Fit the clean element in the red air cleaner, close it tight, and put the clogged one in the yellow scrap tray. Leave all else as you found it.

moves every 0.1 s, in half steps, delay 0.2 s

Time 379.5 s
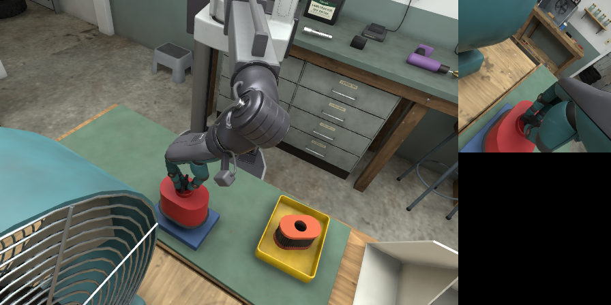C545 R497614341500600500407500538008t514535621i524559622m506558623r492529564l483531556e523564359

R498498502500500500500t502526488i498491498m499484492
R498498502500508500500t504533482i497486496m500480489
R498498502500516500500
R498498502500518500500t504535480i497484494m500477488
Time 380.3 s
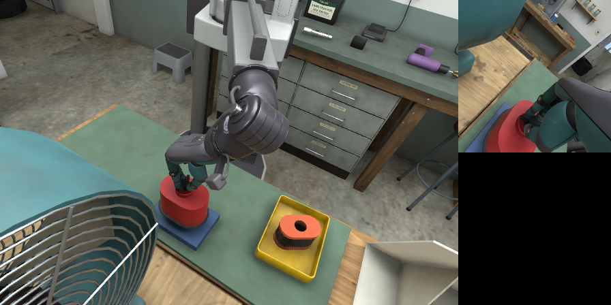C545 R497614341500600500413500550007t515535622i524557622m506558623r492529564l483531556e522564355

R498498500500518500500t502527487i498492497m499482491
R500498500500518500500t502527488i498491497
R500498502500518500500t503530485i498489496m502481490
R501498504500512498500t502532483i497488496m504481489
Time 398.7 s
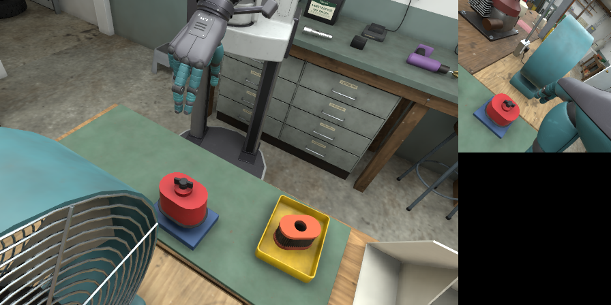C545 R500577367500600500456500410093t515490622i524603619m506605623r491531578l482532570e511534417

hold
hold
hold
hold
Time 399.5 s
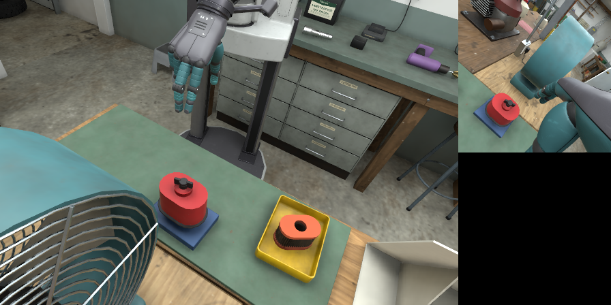C545 R500577367500600500456500410093t515490622i524603619m506605623r491531578l482532570e511534417

done
